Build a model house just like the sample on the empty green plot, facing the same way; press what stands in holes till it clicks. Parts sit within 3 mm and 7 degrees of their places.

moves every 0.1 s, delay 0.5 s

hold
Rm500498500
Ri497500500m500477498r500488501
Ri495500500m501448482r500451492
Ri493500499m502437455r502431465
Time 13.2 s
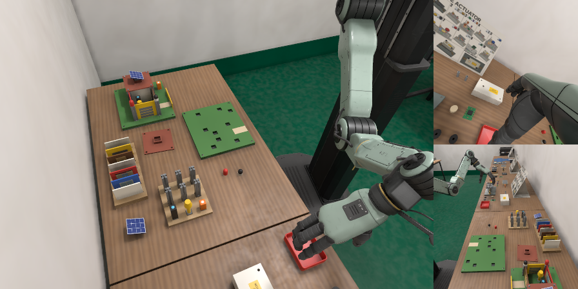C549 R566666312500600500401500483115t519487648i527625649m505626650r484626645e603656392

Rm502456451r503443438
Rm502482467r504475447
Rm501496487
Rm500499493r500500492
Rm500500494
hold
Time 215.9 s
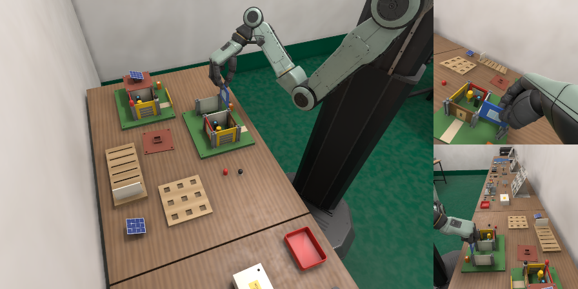C549 R508677479501597477405494470000t520546648i531564650m509565650r486551567e585667452

hold
hold
R501507500
R501514500
R500521500m499492496
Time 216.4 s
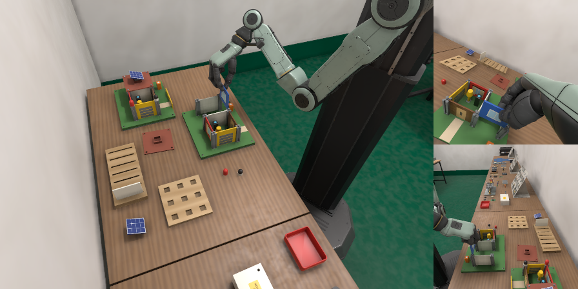C549 R508679480501597477405494470000t520546648i531564650m509565650r486551567e586667452

R500526500
R500529499
R500527500
R500520500
R501514500
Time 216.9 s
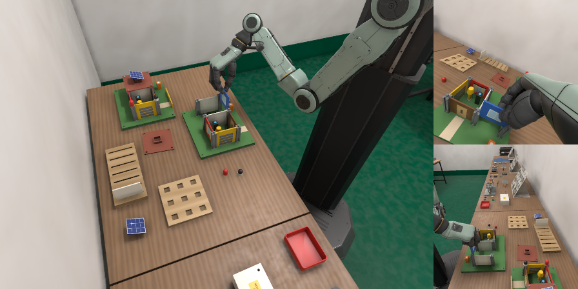C549 R508684480501597477405494470000t520546648i531564650m509565650r486551567e587668450

hold
R500502500
hold
hold
Rt502510497i498494498m499494497
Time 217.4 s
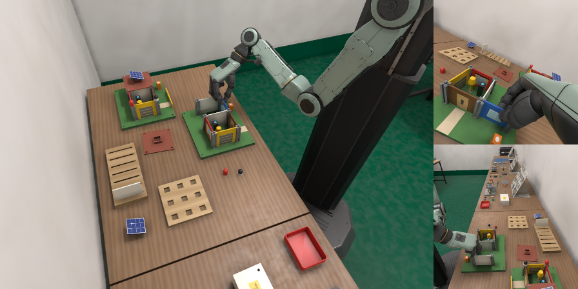C549 R508697479501597477405494470000t520546648i531564650m509565649r486551567e590670447

Rt500503499i499498499m500498499
Rt500499500i500501500m500501500
hold
Rt500499500i500501500m500501500
Ri500501500m500501500
Rt500497500i500503500m500503500
Rt500496500i500503500m500503500
Rt500497500i500504500m500504500r500499502
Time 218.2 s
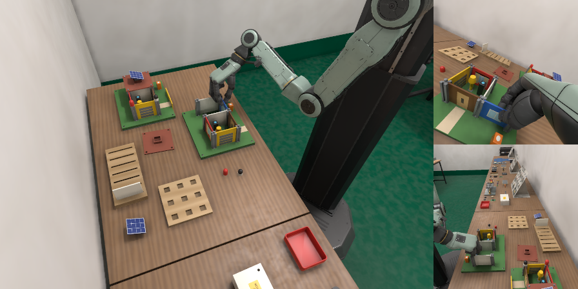C549 R508698479501597477405494470002t520544648i531565650m509566650r486551567e590670446

Rt500499500i500504500r500498506
R500498500r500499508
R500490500i500501500r500499507
R498481498r500499506
R491477487500502500500m499500500r500499504
R482477475501504499500
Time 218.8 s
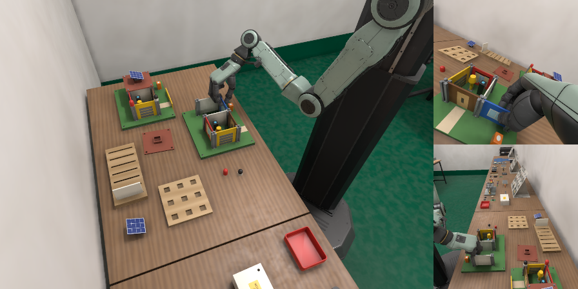C549 R508698479501597477405494470010t520541648i531570650m509570650r486551568e590670446

R476484466501509499500r500500501
R473492461501515499500r500500501
R472498460501518499500
R472501460501518500500
R472502460501518500500
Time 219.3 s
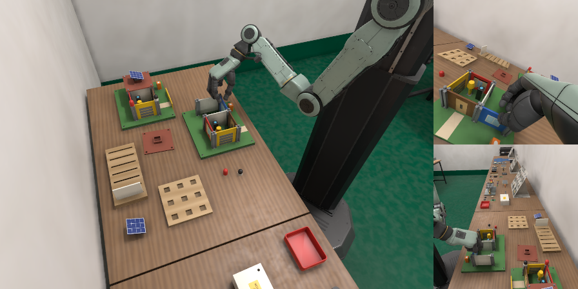C549 R505690476501597477404494472012t520541648i531571650m508571650r487548579e588669446

R472502460501519500500
R472502460501519500500
R471502460501518500500
R471502461501518501500
R472502461501518501500
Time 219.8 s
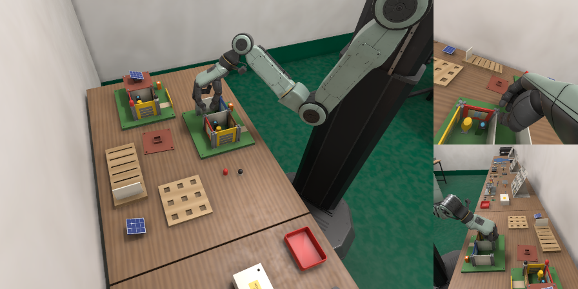C549 R488687453497598480400498504012t520541648i531571650m508571650r487548580e589671435

R472503460500518500500
R471502460500518501500
R471502460500518501500
R472502460500518501500
R472502460499519500500
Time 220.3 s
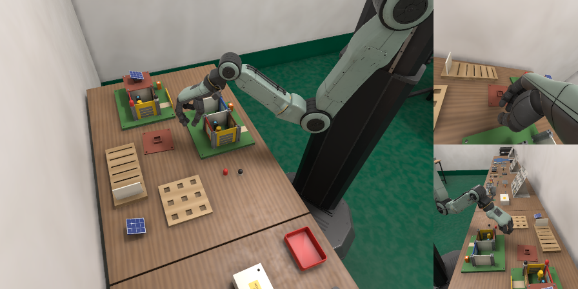C549 R473688433492598484406498535012t520541648i531571650m508571650r487548580e583670427

R472502461499518501500
R472501461499518501500
R473502461499518501500
R475501465499516501500
R479501470498513501500
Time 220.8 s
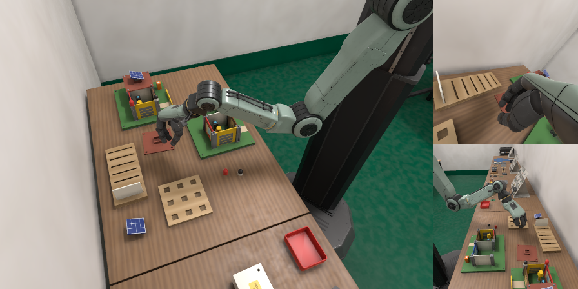C549 R455689409486598487427498568012t520541648i531571650m508571650r487548580e568664415

R481501473498512501500
R482502475499510501500
R483503476499507501500
R485504479499506501500
R488506484
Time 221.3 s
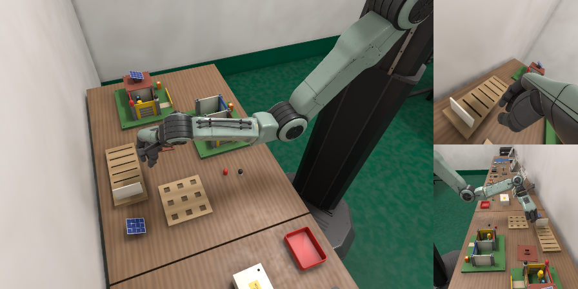C549 R441690390481598491452499588012t520541648i531571650m508571650r487548580e549650401

R492507488
R497505495
hold
hold
R500500500
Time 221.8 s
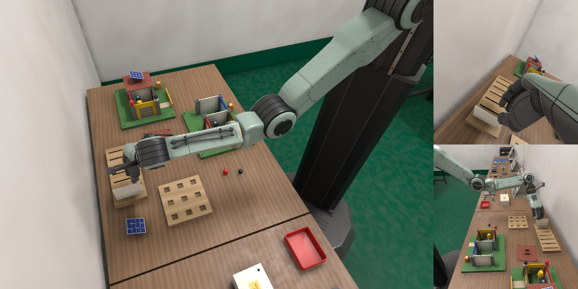C549 R432692379479597492465500594012t520541648i531571650m508571650r487548580e537634391

hold
hold
hold
R500503500
R500507499
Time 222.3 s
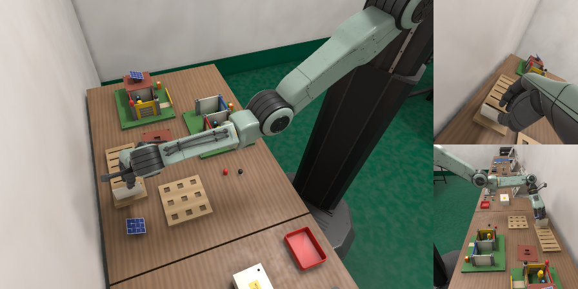C549 R431694377479597492464500593012t520541648i531571650m508571650r487548580e536632390

R499513499
R500517500500500499500
R500511500
hold
hold
hold
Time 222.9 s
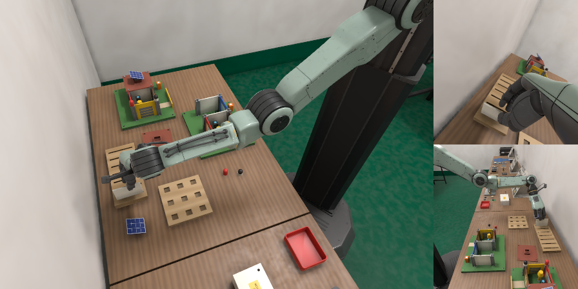C549 R431699376479597492464500593012t520541648i531571650m508571650r487548580e535631389

Ri500498500m500499500
Rt500504500i500495500m500495500
Ri500495500
Ri500494500m500495500
Rt500503500i500494500m500495500
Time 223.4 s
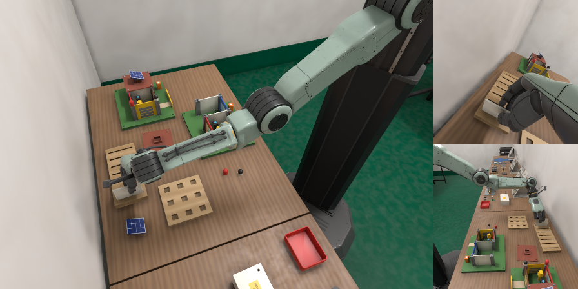C549 R431700376480598492464500593012t520541648i531571650m508571650r487548580e534630389

Rt500501501i500497500m500495500
Rt500504498i499497498m500498498r500500499
Rt501511496i498496497m500497497r500500496
R500499500t501515494i498494497m500495496
R500491500r500500496
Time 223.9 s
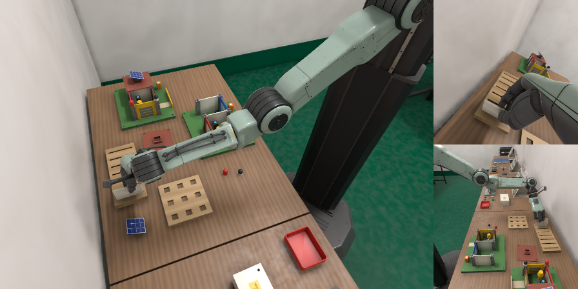C549 R431700376480598492464500593002t520544649i532564651m508565650r487548580e534630389

R501483501t501513496i498493498r500500497
R504477507m499494497r500500497
R508475514r500501497
R511479519500498500500i499492497r500501497
R512486522501493500500
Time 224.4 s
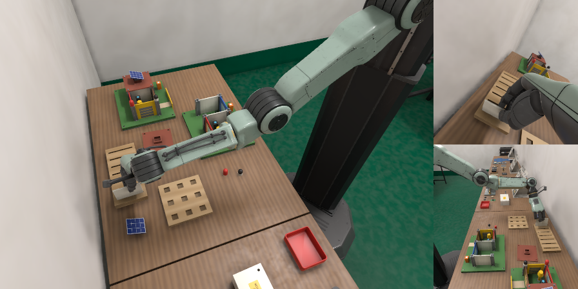C549 R431699376480598492464500593000t520546648i531565650m509565649r487549575e535630389

R513491524502489499500r500501497
R514492527502486499500
R517492530501484499500
R519494534501483499500t502512496i498493497r500501498
R518494534502482499500
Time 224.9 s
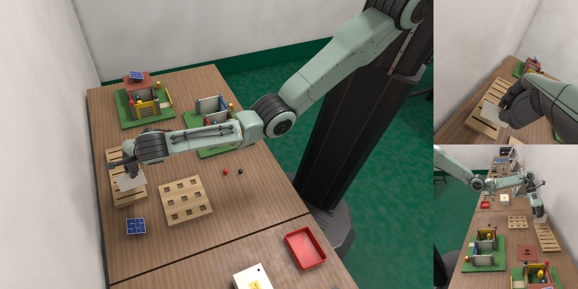C549 R435687384480597491460500591000t520546648i531564650m508565649r487550571e542642395

R518495534501482499500
R518495533501483499500
R518495533501483500500
R518495533500483500500
R518495533500483500500
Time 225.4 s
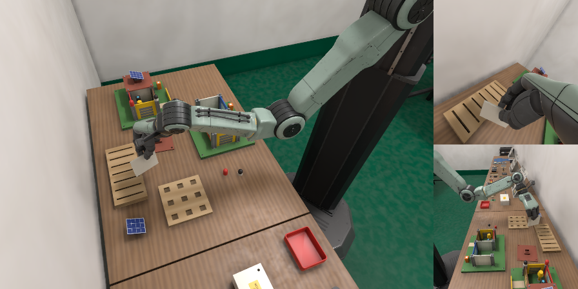C549 R445683401485598489434498575000t520546648i531564650m508565649r486551567e555656409

R518494533500483500500
R518495533500483499500
R518495533500482499500
R517494534499482500500
R518495534499483500500
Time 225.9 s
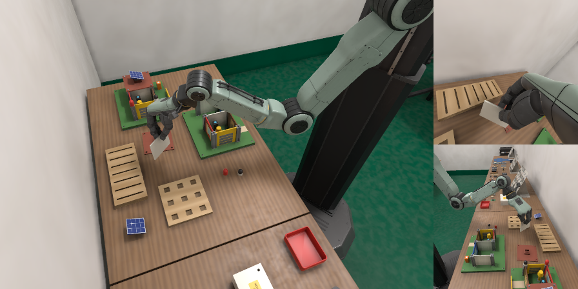C549 R456680420490598485411498546000t520546648i531564650m508565649r486551567e567664421

R518495533499483500500
R518495533499483501500
R518495534499483501500
R518495534498482500500
R518495533498482500500
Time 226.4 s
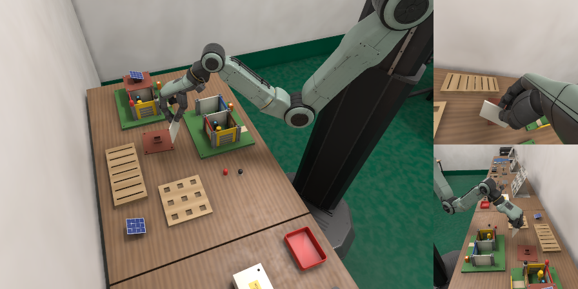C549 R465677437495598482402498517000t520546648i531564650m508565649r486551567e572666432

R517495533498483500500
R518497533498486500500
R518498533499489500500
R514502526499493500500
R508505516
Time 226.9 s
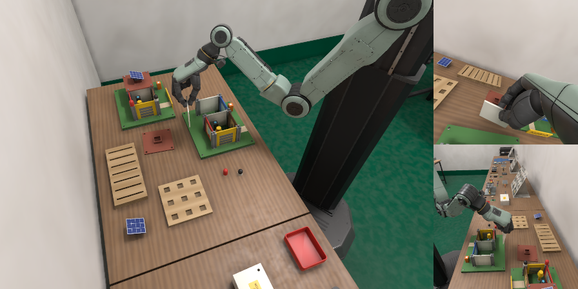C549 R476674455499598479401495483000t520546648i531564650m508565649r486551567e572664444

R504506507
hold
R501500500501500499500
hold
R500500500
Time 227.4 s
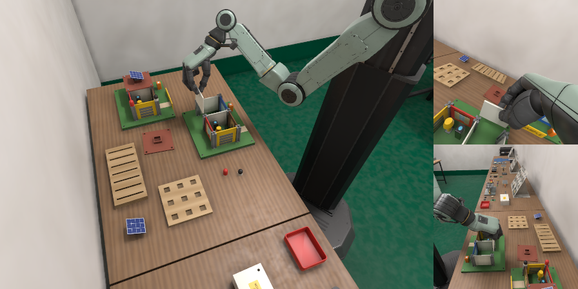C549 R484675470502597476406494466000t520546648i531564650m508565649r486551567e571662453

hold
hold
R500502501499502500500
R499503501498503499500
R500504501
R500504501
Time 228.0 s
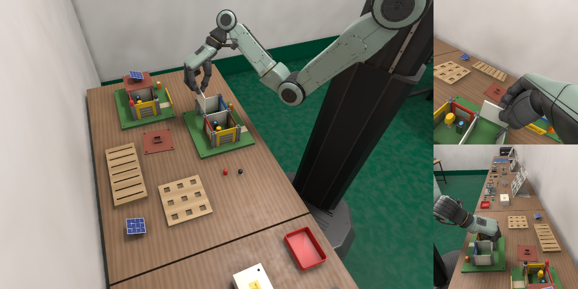C549 R484675470503597477406495466000t520546648i531564650m508565649r486551567e571662453

R500505500
R500506500
hold
R500501500
hold
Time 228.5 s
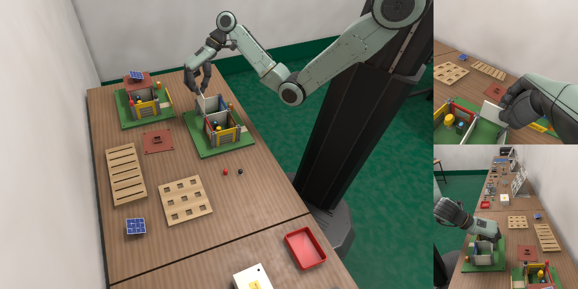C549 R484677471503597475405495469000t520546648i531564650m508565649r486551567e572662453

hold
R500506500
R500514500
R501521500
R500526500
R500529499
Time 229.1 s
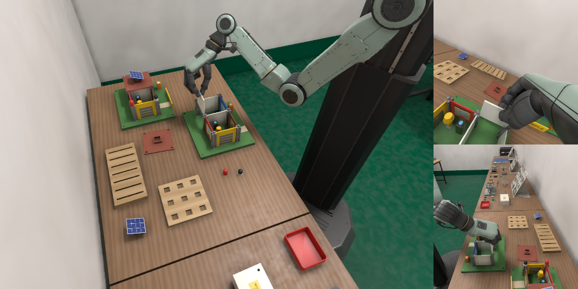C549 R484679471503597475405495469000t520546648i531564650m508565649r486551567e572662453

R500527499
R500521500
R501514500
R501506500
hold
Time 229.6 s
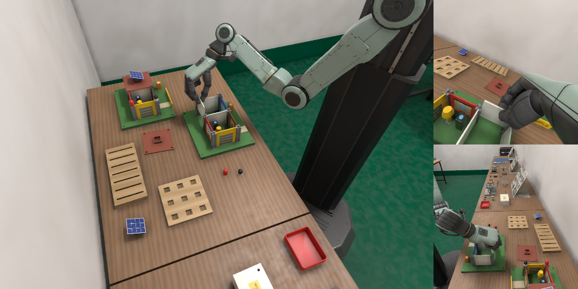C549 R484691471503597475405495469000t520546648i531564650m508565649r486551567e575664451

R500502500
hold
Rt501509497i499495498m500496499
Rt500503499i500498499m500499499
Rt500499500i500501500m500500499
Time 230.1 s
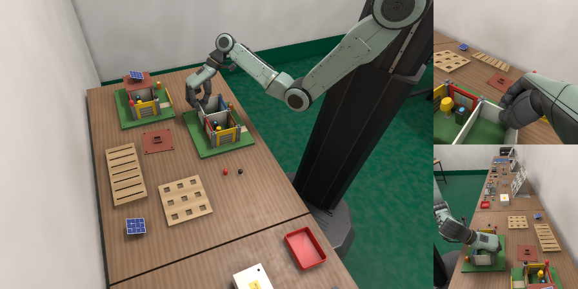C549 R484697471503597475405495469000t520546648i531564650m508565649r486551567e577665450

Rm500501500
Rt500499500
Ri500501500m500501500
Rt500497500i500503500m500503500
Rt500492500i500509500m500508500r500499504
Rt500489500i500512500m500511500r500498506
Ri500510500m500510500r500499506
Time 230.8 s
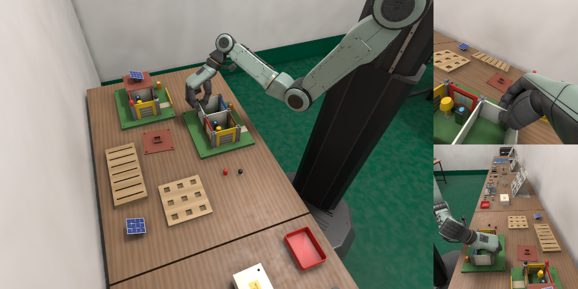C549 R484698471503597475405495469002t520544648i531566650m508566649r486551567e577665449

Rm500506501r500499507
Rt500499501r500499506
R500498500r500499505
R500491500
R501484498
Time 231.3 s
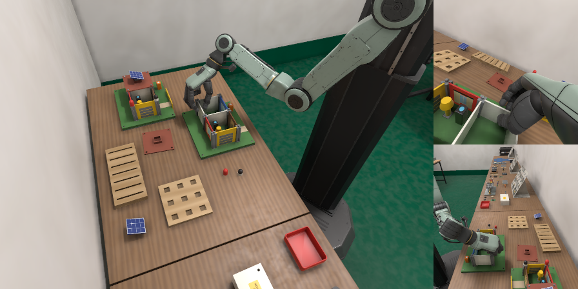C549 R484698471503597475405495469024t520534648i531577650m508578649r487550573e577665449

R504478488
R509476476501500500500
R514484463503502500500
R517493455504503500500
R518500451505503500500
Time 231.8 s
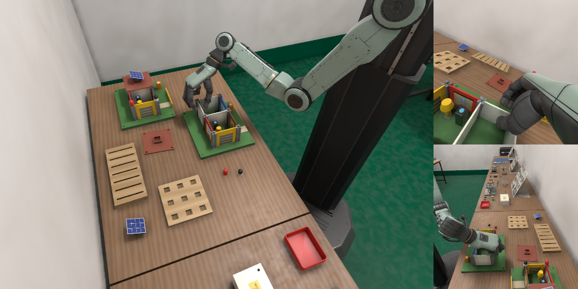C549 R484694470503597475405495469028t520533649i531579650m508580650r487548579e577665450

R518503452506503499500
R518504452505503499500
R518504452505503500500
R518504453506503501500
R518504453505503501500
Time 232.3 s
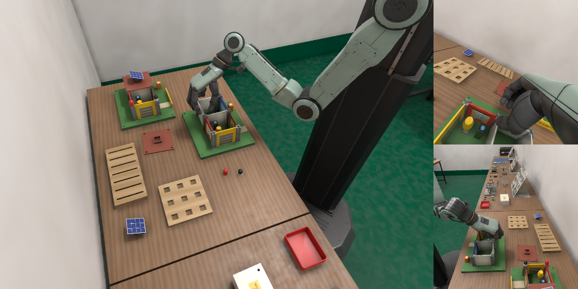C549 R492687450502598482404496473028t520533649i531579650m508580650r487548579e586670437

R517507454505503500500
R516510457505503500500
R515515461503503501500
R513520466502502501500
R510526475
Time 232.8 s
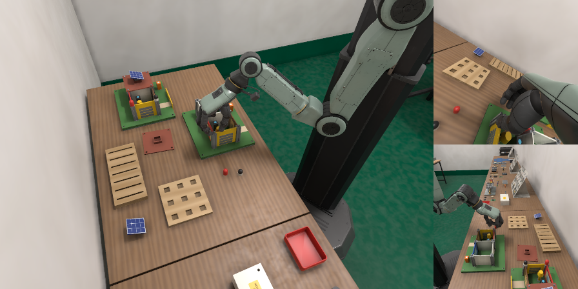C549 R501689425501600493402499479028t520533649i531579650m508580650r487548579e604674426

R506529484500500500500
R503524492
R501517497
R500509499
hold
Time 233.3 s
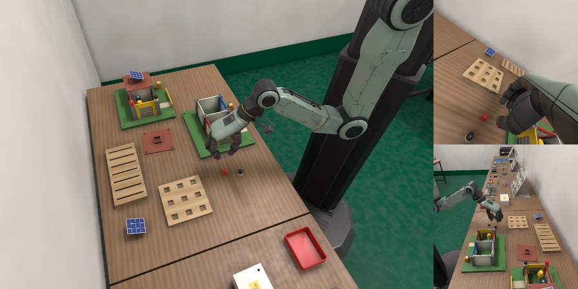C549 R509701404500600501401500483028t520533649i531579650m508580650r487548579e617674425

hold
R500500500
hold
hold
R501504500
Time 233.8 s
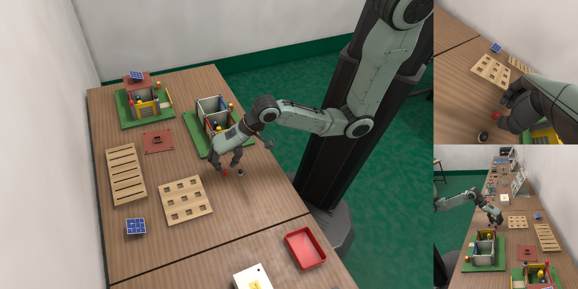C549 R509707403500600500401500483028t520533649i531579650m508580650r487548579e620674426

R501508500
R500511500
R500514500
R500515500
R500514500
R500509500
hold
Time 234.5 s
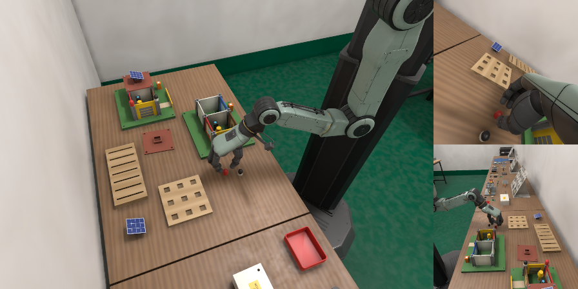C549 R510710403500600500401500483028t520533649i531579650m508580650r487548579e621674426

hold
hold
hold
Rt500505500i500497500m500496500
Rt500506500i500495500m500495500
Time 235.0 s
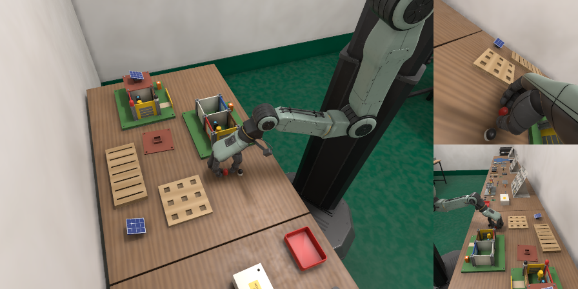C549 R510716403500600500401500483028t520533649i531579650m508580650r487548579e622674426

Rt500506500m500495500
Rt500506500i500495500m500495500
Rt500505500i500495500m500495500
Rt500505500i500495500m500494500
Rt500501500i500495500m500499500
Ri499494500
Rt500506498i499499499m499496498
Rt501512497i499498499m499494498r500500497
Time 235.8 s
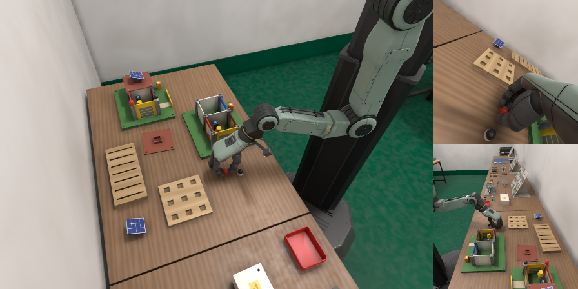C549 R510716403500600500401500483013t520541649i531573650m508573650r487548579e622674426

Rt501513496i499498498m500494498r500500496
Rt501511497i499496499
Rt500510497r500500497
R500495500i499495498r500500497
R500486500r500500497
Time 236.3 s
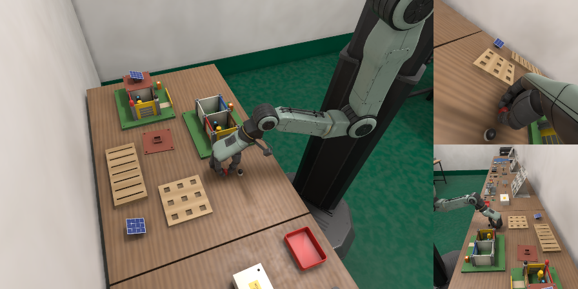C549 R510716403500600500401500483009t520542649i531569650m508571650r487548579e622674426

R497474506r500501497
R494464515
R491462523t500511497r500501497
R489467529500499500500t500512496m499493497r500501497
R490476528t500513496i499494499m499492497
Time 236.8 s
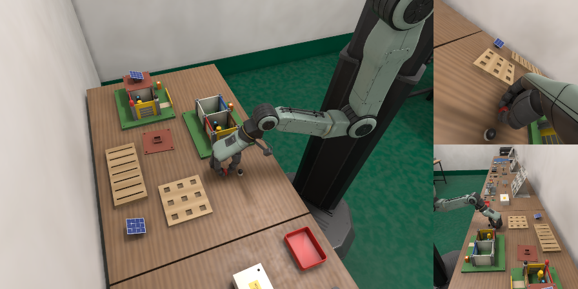C549 R510714403500600500401500483008t520543649i531569650m509571650r487548573e622674426

R493486520500500500500t501514495i499494498r500501498
R494491515r500502499
R494490515
R492488521t500509497i499496498m500494497
R489484529i499496499
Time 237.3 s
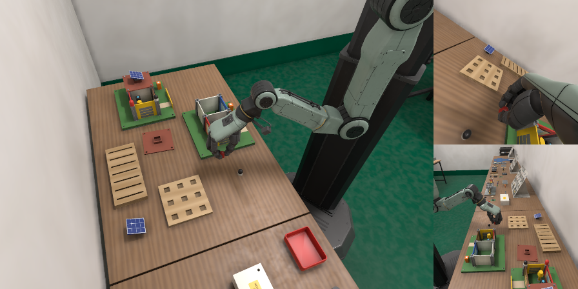C549 R505695415499600500402499482007t520544649i531569650m508571650r487550569e613674424

R489488529t500510497
R492496521t500512497
R496502511t500514496i499495498m500493497
R499502504
hold
